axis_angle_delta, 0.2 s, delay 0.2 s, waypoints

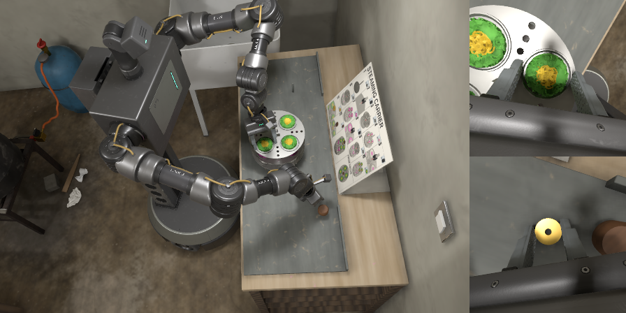R 690 -109 25, 25 26 -93, 72 -69 0, 35. L 474 -2 173, 19 -31 -93, -85 -52 0, 68. Camera 744 -729 1506, -24 43 -87, 96 26 -14

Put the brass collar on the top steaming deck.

right position: -0.5 0.5 3.6; rotation: 0.40 -0.42 -0.81 0.5; gripper: 3.0
left position: 0.5 2.7 2.5; rotation: -0.01 0.57 0.82 0.5
